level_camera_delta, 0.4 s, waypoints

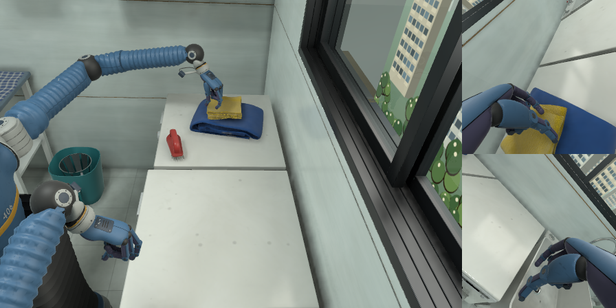R -247 784 553, 0 100 0, 100 0 4, 31, tips 16 8 144, 15 74 142, 6 34 79, -9 31 70. L -50 876 1440, 2 100 -1, -84 2 54, 23, tips 16 -14 145, 15 -69 142, 6 -34 79, -9 -32 70. Camera 996, 3 63 78, 100 -4 0

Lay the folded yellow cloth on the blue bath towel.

R500501500500500500499t498500500m500500501r500500500 L485505497497444494499t499500500m500499501r500500500
